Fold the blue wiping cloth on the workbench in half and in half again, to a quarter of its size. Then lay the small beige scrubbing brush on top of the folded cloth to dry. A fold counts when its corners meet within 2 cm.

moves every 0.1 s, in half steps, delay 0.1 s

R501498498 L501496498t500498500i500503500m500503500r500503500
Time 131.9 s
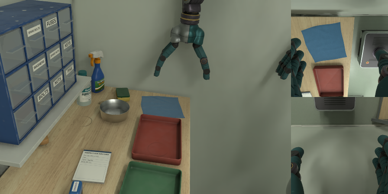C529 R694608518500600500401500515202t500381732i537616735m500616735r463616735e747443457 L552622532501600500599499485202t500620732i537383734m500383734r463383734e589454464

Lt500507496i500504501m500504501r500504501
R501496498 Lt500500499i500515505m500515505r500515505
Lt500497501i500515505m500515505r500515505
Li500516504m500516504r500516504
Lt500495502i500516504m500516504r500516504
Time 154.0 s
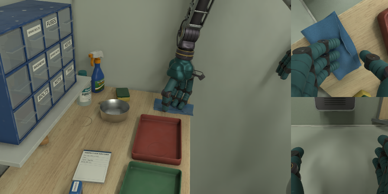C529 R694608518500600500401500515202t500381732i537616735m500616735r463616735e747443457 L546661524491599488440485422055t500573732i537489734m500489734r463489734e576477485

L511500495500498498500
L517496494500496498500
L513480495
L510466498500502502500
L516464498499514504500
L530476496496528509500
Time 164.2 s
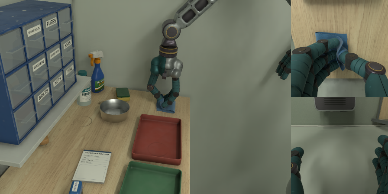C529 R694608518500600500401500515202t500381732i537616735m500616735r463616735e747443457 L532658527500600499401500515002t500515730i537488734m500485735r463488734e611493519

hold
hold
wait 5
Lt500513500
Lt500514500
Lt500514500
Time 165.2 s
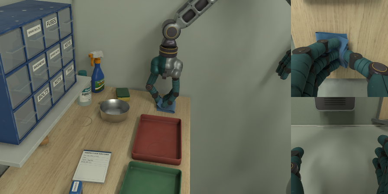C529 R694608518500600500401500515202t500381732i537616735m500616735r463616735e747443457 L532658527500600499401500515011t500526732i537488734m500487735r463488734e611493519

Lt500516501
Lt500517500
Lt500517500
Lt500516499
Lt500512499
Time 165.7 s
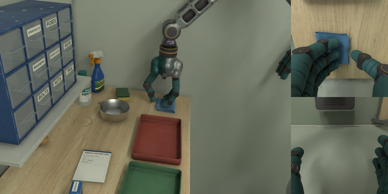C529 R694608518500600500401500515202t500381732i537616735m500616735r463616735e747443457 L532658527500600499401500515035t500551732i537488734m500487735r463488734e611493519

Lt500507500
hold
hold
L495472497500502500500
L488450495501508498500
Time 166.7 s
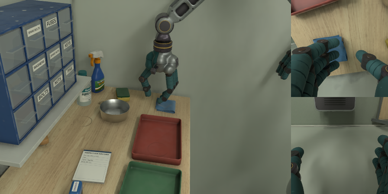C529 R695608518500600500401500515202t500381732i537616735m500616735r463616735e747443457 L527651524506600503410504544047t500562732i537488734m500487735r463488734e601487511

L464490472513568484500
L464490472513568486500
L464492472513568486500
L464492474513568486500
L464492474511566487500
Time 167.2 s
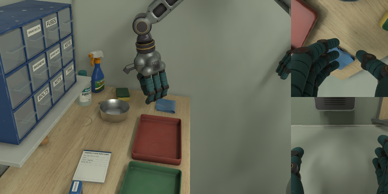C529 R694608518500600500401500515202t500381732i537616735m500616735r463616735e748443457 L517650518522598503455507589047t500562732i537488734m500487735r463488734e581491502

L467492475511562487500
L472492478510556489500
L477492481508542492500
L484494487507528494500
L494496493503514497500
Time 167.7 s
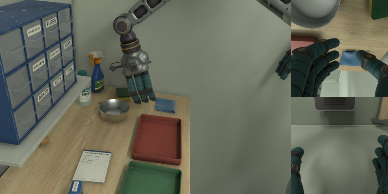C529 R694608518500600500401500515202t500381732i537616735m500616735r463616735e748443457 L509648512532594496508501600047t500562732i537488734m500487735r463488734e569499497

hold
hold
hold
L509504494491502506500
L515512492482506511500e542524553
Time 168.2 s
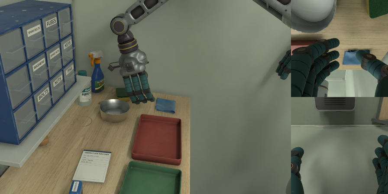C529 R694608518500600500401500515202t500381732i537616735m500616735r463616735e747443457 L508649512534594495515500599047t500562732i537488734m500487735r463488734e567501496

L524520496473508515500e566540580
L526522497469510516500e578552587
L526522497472510513500e571554577
L519520495480508511500e554548558
L513518493e535538539
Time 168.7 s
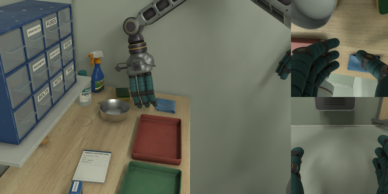C529 R694608518500600500401500515202t500381732i537616735m500616735r463616735e747443457 L512654510523594475520521596047t500562732i537488734m500487735r463488734e582508512

R501496496 L510518491e519534526
L509512494498500500500
hold
Lt500502500
Lt500503500
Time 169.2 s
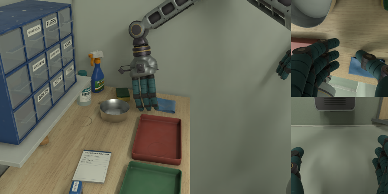C529 R695608518500600500401500515202t500381732i537616735m500616735r463616735e747443457 L514657509519594471520525595046t500561732i537488734m500487735r463488734e587512518

Lt500504500
L508506498t500505500
L510510499t500506501
L516510500
L520510499t500508502
L522510498t500509502
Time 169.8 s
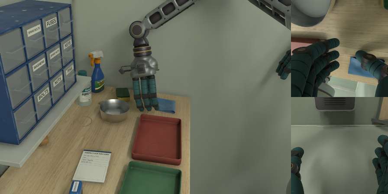C529 R694608518500600500401500515202t500381732i537616735m500616735r463616735e747443457 L515658510519594472520524595045t500560731i537488734m500487735r463488734e588512517

L524510496t500510503
L521506495t500511503
L519500495t500511502
L516496496
L514492498t500507500
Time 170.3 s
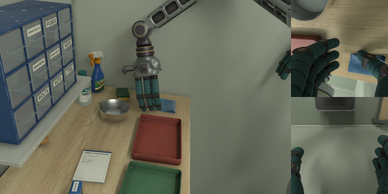C529 R694608518500600500401500515202t500381732i537616735m500616735r463616735e747443457 L518657509519594473519524595049t500565733i537488734m500487735r463488734e590509517

L512488499t500502498
L512484499t500496497
Lt500494498
Lt500495500
hold
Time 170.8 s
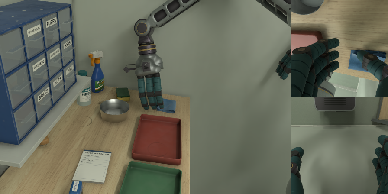C529 R694608518500600500401500515202t500381732i537616735m500616735r463616735e747443457 L520655509519593470520526594049t500564731i537488734m500487735r463488734e592508518

hold
hold
hold
L505492511
L506488525502500500500
L506488533
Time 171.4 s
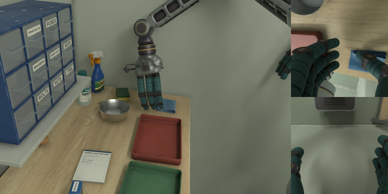C529 R694608518500600500401500515202t500381732i537616735m500616735r463616735e747443457 L520655510520593470520526594047t500562732i537488734m500487735r463488734e592508518

L505490528
L504492517
hold
L501496498
hold
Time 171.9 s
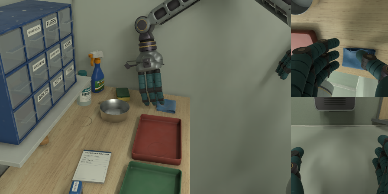C529 R694608518500600500401500515202t500381732i537616735m500616735r463616735e747443457 L521653516520593470521526594047t500562732i537488734m500487735r463488734e593509519

L504496501504500501500
L522494513514498505500
L540492529525498510500
L556490541535496514500
L561488546539496517500
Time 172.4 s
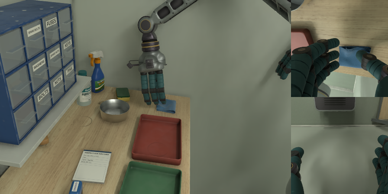C529 R694608518500600499401501515202t500381732i537616735m500616735r463616735e747443457 L524654520517596479519518597047t500562732i537488734m500487735r463488734e596502517

L562490548541496516500
L559492547539496515500
L544498534530496511500
L531506523520496507500
L515516511
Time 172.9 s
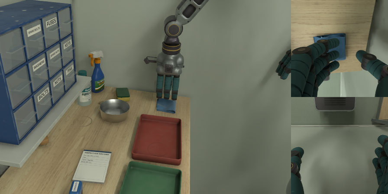C529 R694608518500600499401500515202t500381732i537616735m500616735r463616735e747443457 L538653533503599512515487598047t500562732i537488734m500487735r463488734e600478503

L507524502504500499500
L502526500
L500524498502498500500
L501512496502484500500
L500500492500466500500
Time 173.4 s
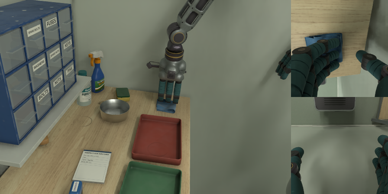C529 R694608518500600500401500515202t500381732i537616735m500616735r463616735e747443457 L540660535502599516514483598047t500562732i537488734m500487735r463488734e595480503

L502494491500454500500
L502496491500450500500
L499498490500450500500
L499498490500450500500
L501498489500450500500
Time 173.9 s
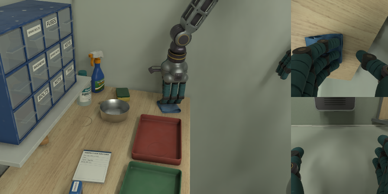C529 R694608518500600500401500515202t500381732i537616735m500616735r463616735e747443457 L539661533496599517476483596046t500562732i537488734m500488734r463488734e599480505

L502498491498450500500
L502498491498450500500
L504498493500450500500
L510498491500450500500
L515496488498452500500
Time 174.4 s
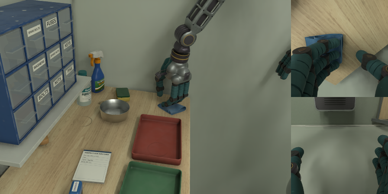C529 R694608518500600500401500515202t500381732i537616735m500616735r463616735e747443457 L539661531490599513435483574046t500562732i537489734m500488734r463488734e607481509

L519496487498452500500
L519496487498450500500
L519498485498450500500
L519498485498452500500
L525498485500462500500
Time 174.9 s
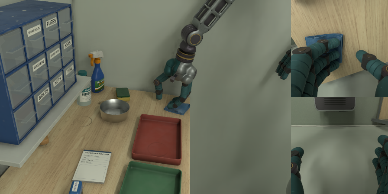C529 R694608518500600500401500515202t500381732i537616735m500616735r463616735e747443457 L543660528486599507409484537046t500562732i537488734m500488734r463488734e620484516

L534496487500474500500
L540496488498486500500e544508511
L545498489498492500500e541504508
L545498491e532500504
L541498492500498500500
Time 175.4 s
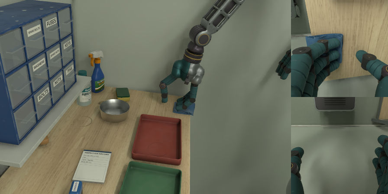C529 R694608518500600499401500515202t500381732i537616735m500616735r463616735e747443457 L552660525484599503403484516046t500562732i537488734m500488734r463488734e631485518

L525498494
hold
L501498498
L501498498
hold
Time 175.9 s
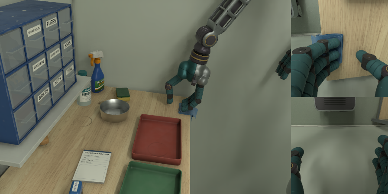C529 R694608518500600500401500515202t500381732i537616735m500616735r463616735e747443457 L557661524484599503402484515046t500562732i537488734m500488734r463488734e634483518

hold
L512498497
L521498495
L526496495
L523496494
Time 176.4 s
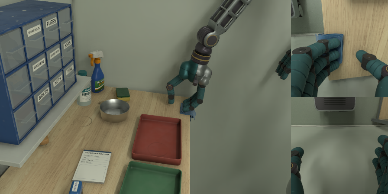C529 R694608518500600500401500515202t500381732i537616735m500616735r463616735e747443457 L559661524484599503402484515046t500562732i537489734m500488734r463488734e635482517

L515498494
hold
hold
hold
hold
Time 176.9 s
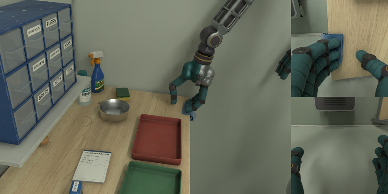C529 R694608518500600500401500515202t500381732i537616735m500616735r463616735e747443457 L562661523484599503402484515046t500562732i537489734m500488734r463488734e636481517

hold
hold
hold
L500496498500484500500
L499496496500468500500
L499498494500458500500
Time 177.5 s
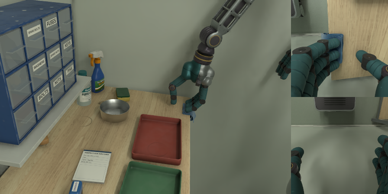C529 R694608518500600500401500515202t500381732i537616735m500616735r463616735e747443457 L562661523484599502402484511046t500562732i537489734m500488734r463488734e637482517

L496498493500456500500
L494498493500456500500
L492496494500454500500
L492498494500454500500
L495498495500454500500
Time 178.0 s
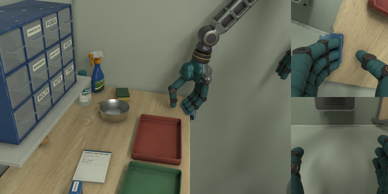C529 R694608518500600500401500515202t500381732i537616735m500616735r463616735e747443457 L560661522485599496405485472046t500562732i537488734m500488734r463488734e646491523

L497498495498456500500
L499498494498456500500
L502498493500456500500
L509498494500454500500
L513498493500454500500
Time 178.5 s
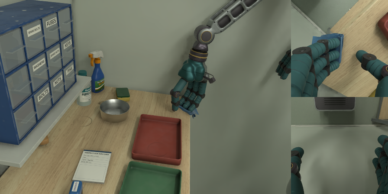C529 R694608518500600500401500515202t500381732i537616735m500616735r463616735e747443457 L560661521489599490425485436046t500562732i537488734m500488734r463488734e652500528

L515498492500456500500e522536513
L513498493500456500500
L513498493500456500500
L513498495500456500500
L513498495500456500500
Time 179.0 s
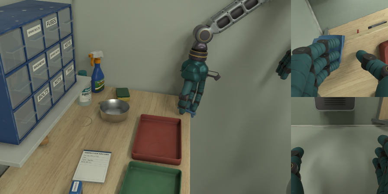C529 R694608517500600500401500515202t500381732i537616735m500616735r463616735e747443457 L563661519494599486458485411046t500562732i537488734m500488734r463488734e657507530

L511498495500464498500
L509500496498474499500
L504500499498486499500
L502502500500494500500
hold
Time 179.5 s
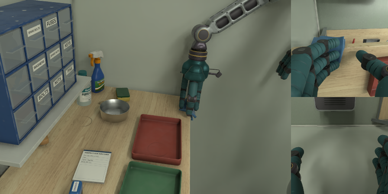C529 R694608517500600500401500515202t500381732i537616735m500616735r463616735e747443458 L565660518498599485485485402046t500562732i537488734m500488734r463488734e657510531

hold
L500498502
hold
hold
R503498503
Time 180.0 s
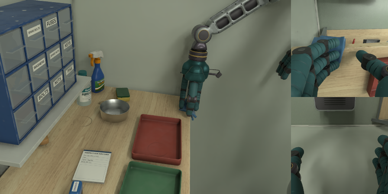C529 R694608517500600500401500515202t500381732i537616735m500616735r463616735e747444458 L565661518498599485485485402046t500562732i537488734m500488734r463488734e657510531

hold
Le493490498
Le470464489
L500500502
R501500504
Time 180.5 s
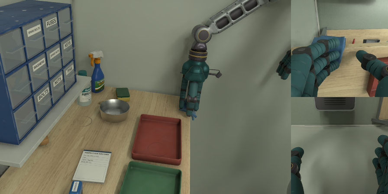C529 R695608517500600500401500515202t500381732i537616735m500616735r463616735e747443457 L565661518498599485485485402046t500562732i537488734m500488734r463488734e657510531

L500498502
hold
hold
hold
L500500502e482480494
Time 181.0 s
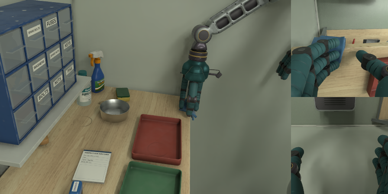C529 R695608517500600500401500515202t500381732i537616735m500616735r463616735e747443458 L565661518498599485485485402046t500562732i537488734m500488734r463488734e657510531

Le470464489
hold
hold
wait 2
L500498502500502500500
L495500505500518500500
